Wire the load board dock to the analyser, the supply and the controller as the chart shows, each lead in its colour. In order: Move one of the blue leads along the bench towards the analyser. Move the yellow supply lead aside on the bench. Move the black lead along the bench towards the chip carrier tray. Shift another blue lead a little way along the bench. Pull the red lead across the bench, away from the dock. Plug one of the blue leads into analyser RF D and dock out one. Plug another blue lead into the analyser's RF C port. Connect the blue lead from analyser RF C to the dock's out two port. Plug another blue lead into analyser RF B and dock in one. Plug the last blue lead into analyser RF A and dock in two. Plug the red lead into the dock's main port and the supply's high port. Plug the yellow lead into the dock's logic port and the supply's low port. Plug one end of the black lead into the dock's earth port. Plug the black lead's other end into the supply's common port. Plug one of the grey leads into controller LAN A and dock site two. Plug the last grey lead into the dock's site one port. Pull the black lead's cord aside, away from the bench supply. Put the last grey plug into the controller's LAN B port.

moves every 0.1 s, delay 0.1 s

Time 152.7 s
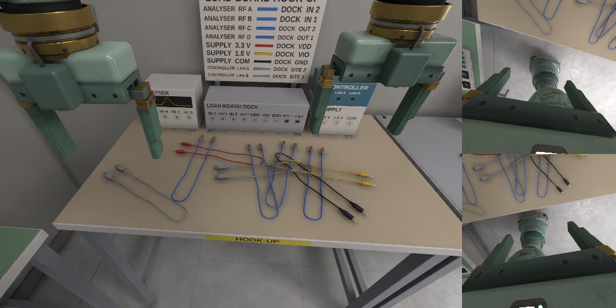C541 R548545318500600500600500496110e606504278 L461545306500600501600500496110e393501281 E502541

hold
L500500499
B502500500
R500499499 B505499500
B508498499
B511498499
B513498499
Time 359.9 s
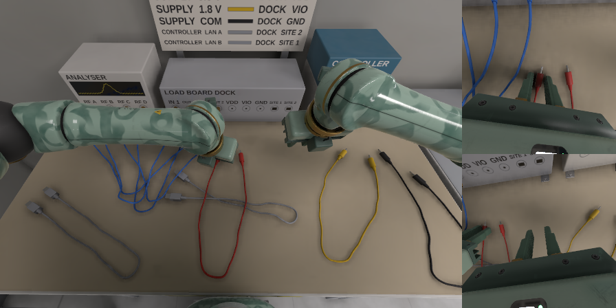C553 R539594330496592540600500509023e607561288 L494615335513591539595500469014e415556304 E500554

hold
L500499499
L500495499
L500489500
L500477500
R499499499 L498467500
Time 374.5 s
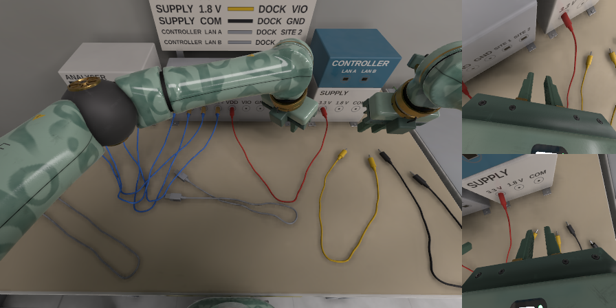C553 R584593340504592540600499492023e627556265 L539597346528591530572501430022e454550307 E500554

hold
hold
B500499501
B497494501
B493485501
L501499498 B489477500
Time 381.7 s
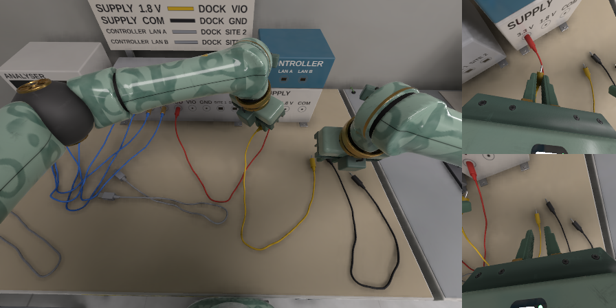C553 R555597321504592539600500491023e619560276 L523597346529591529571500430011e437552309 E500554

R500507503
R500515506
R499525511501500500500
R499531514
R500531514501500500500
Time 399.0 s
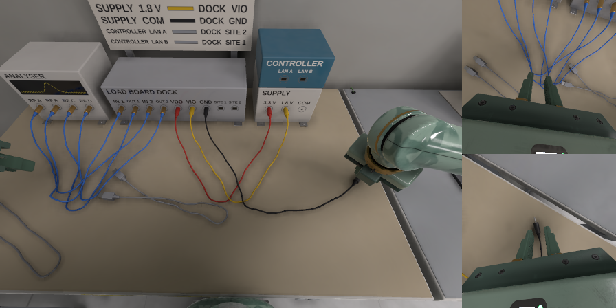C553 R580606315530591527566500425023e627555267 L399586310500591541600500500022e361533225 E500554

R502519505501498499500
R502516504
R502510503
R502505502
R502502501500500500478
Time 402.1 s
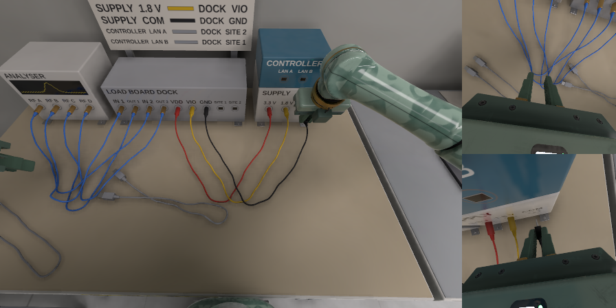C553 R553603358501591541600500499012e605565288 L399586310500591541600500500022e361533225 E500554

R500498508497499500500
R500498509496499500500
R500499510
R500500509
R500500510
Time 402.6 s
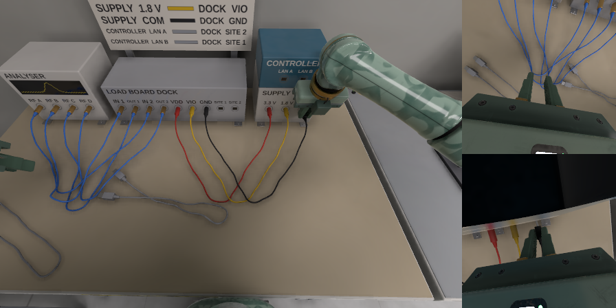C553 R553602362500593536600500500012e601563291 L399586310500591541600500500022e361533225 E500554

R500500511
R500500510
R500500511
hold
hold
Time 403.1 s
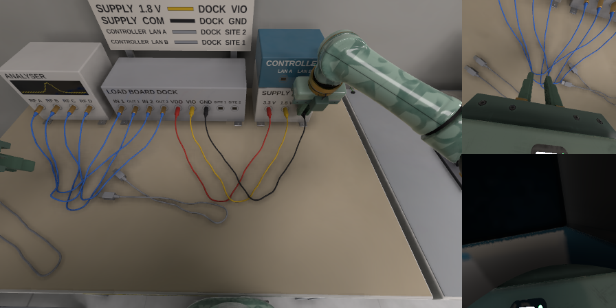C553 R552602366500594535600501500012e599563294 L399586310500591541600500500022e361533226 E500554

R500500503
R500500499
R500500498
hold
hold
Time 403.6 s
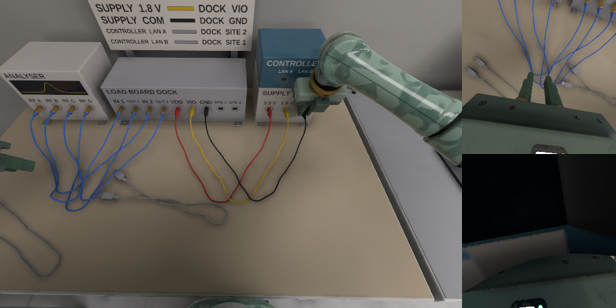C553 R553602365500593536600500499012e600563292 L399586310500591541600500500022e361533225 E500554

hold
R499499499500500500511
hold
R500499499
hold
L501500500500499500500
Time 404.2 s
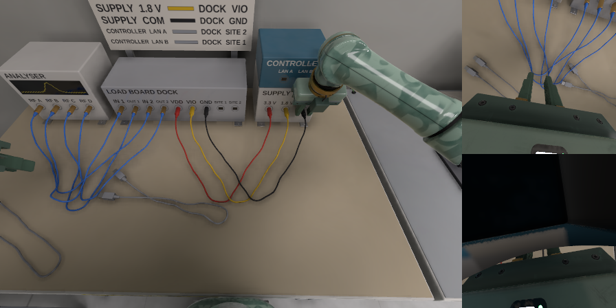C553 R552602365500593536600500499023e600563292 L399586310500591541600500500022e361533225 E500554

R500496498 L502501502500495500500
R500491496 L504503504500490500503
R497485492500498500500 L507505507500481501500
R491481487500495500500 L511507510500473501500
R480482481500491500500 L513509513500467501500
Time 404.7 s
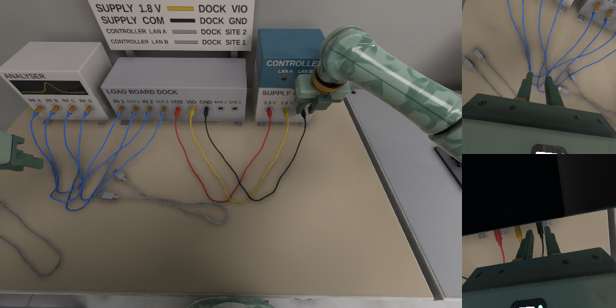C553 R551598362499593536600500501023e601562292 L401588312492591540598500520025e361534231 E500554

R469485475500486500500 L514510514500464501500
R457493471500480500500 L513509513501465500500e512510554
R449498468501476501503 L512508511501469500500e514506547
R444502466500474501500 L509506508501476501500
R443502465500473501500e476512508 L506504505500484500500
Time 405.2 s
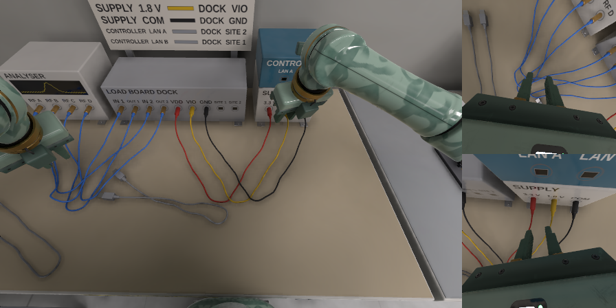C553 R534593350489593536596500529026e599561294 L407592318473591530574500568025e365540257 E500554

R442502465501473501500e472513508 L503501503500492500500
R442502465501473501500e469512509 L501500500
R443503465500474501500e466510509
R444503466500474501500e464509508
R444502466500474501500e461509506
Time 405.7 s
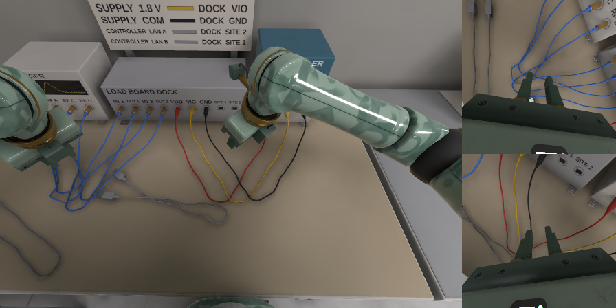C553 R504595333473592527571500570026e584567299 L409593320468591525563500578025e367541263 E500554

R444502466501473501500
R444502466501473501500
R445502466500474502500
R450502469500477502500
R458501475500481501500e463506496
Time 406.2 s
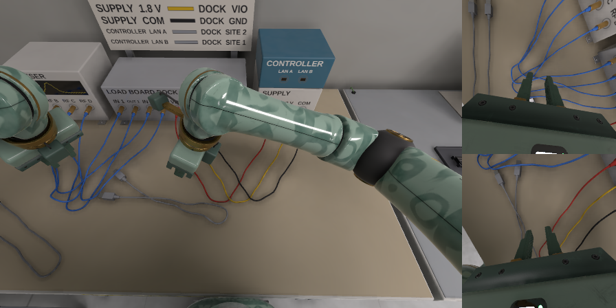C553 R471597314462592510526500596026e562570301 L409594320468591525563500578025e367541263 E500554

R470501482500486501500
R482500488500491501500
R492500494
hold
hold
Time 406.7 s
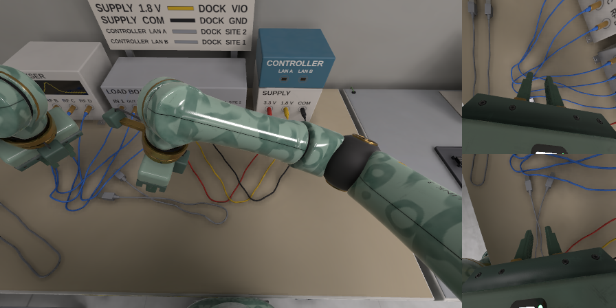C553 R460597307460592503508500600026e549572300 L409593320468591525563500578025e367541263 E500554

hold
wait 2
B500507500
B499517500
B497528500
B496536500
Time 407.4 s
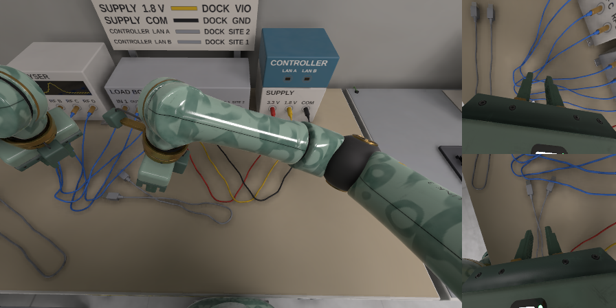C553 R459597307459591503508500600026e548572300 L409593320468591525563501578025e366541263 E500554

B497538500
B497536500
B498529500
B498519500
hold
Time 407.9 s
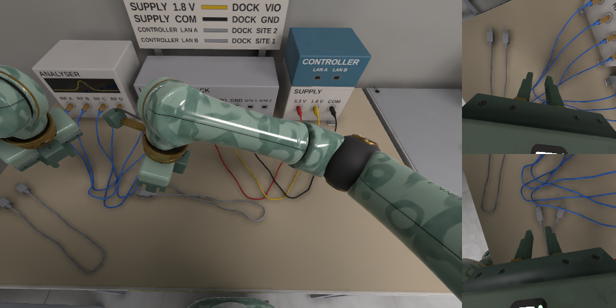C553 R460597307460592503508500600026e551572300 L409593320468591525563500578025e369541263 E500554

hold
R502499500
hold
hold
hold
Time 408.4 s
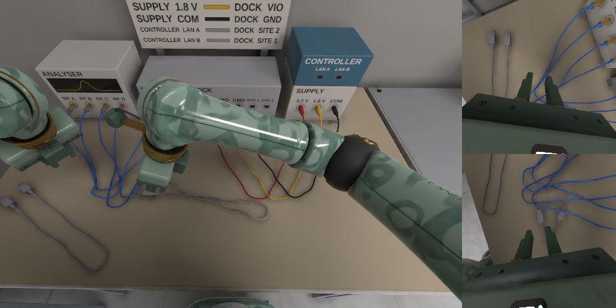C553 R460597307460591503508500600026e549572300 L409593320468591525563500578025e367541263 E500554

hold
R497506500
R493515501
R489525502
R487531503
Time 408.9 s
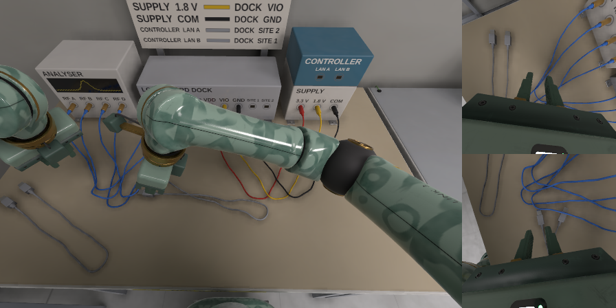C553 R458602308460592503508500600026e548573299 L409593320468591525563500578025e367541263 E500554

R488531503
R489526502
R492517501
R495511500
hold
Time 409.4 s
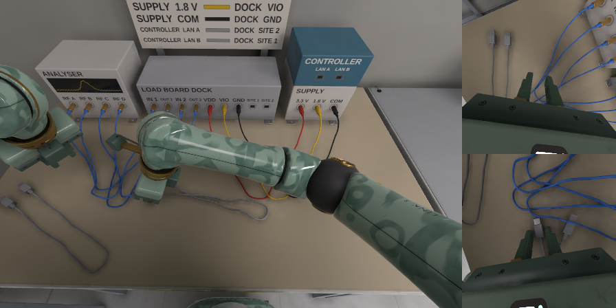C553 R452615309460592503508500600026e543580294 L409593320468591525563500578025e367541263 E500554

R500502499500501500475
hold
R500502498500500500500
hold
R500501499
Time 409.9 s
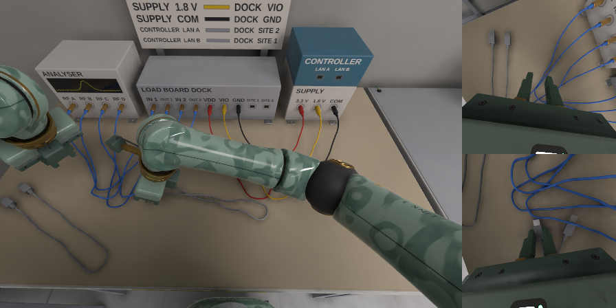C553 R452615309460591504509500600015e543580293 L409593320468591525563500578025e367541263 E500554

R503500499
R506499498
R508498499
R507496499
R504494500
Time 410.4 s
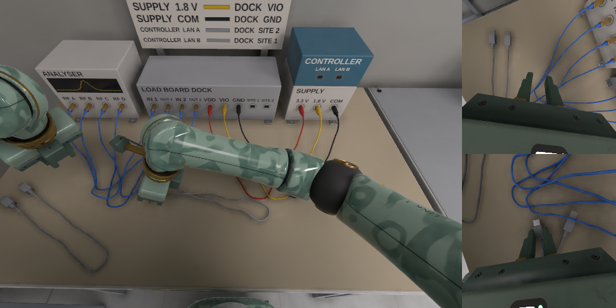C553 R454615309460591504509500600015e545580294 L409593320468591525563500578025e367541263 E500554

R502490500 L501500500
R504482502 L506500500
R509474505 L514500499
R517470510e512487510 L525501500
R525471515 L535502500
